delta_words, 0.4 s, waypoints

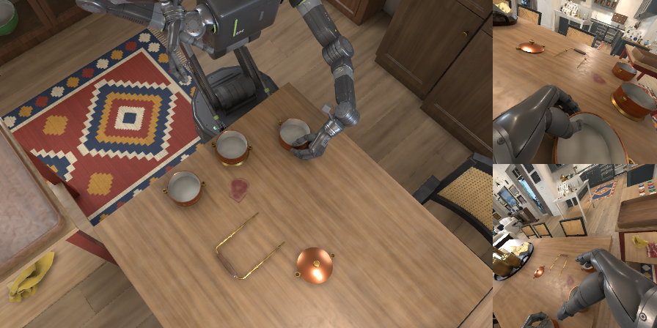R -142 939 725, 71 52 -47, -62 16 -77, 96, tips 15 -12 123, 21 106 124, 4 106 125, -13 107 122, -28 104 102. L 187 1291 618, -76 63 15, 15 -5 99, 9, tips 15 -33 124, 21 -57 126, 4 -57 126, -12 -58 122, -28 -59 109. Base. Camera 1331, 0 92 39, 100 0 0

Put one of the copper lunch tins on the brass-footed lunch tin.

R right 0 tipaway 0 L right 0 close 9t500492500i500504499m500503499r500507500l500507500 B500500500
